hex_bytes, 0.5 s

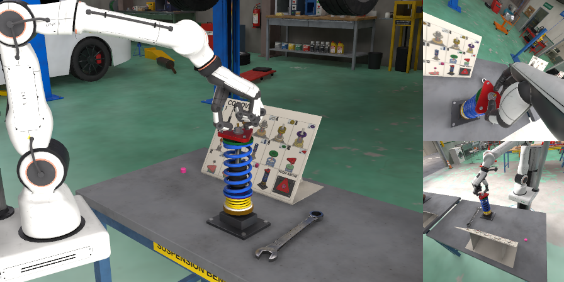R 68 382 1268, 0 100 0, 99 0 17, 15, tips 24 41 154, 24 93 156, 9 62 103, -14 57 89, -30 56 82. Camera 1391, -1 31 95, 100 2 0

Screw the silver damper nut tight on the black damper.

80280E8027F18164B7E4B8008008008008008008008008007FF8038447FB801815
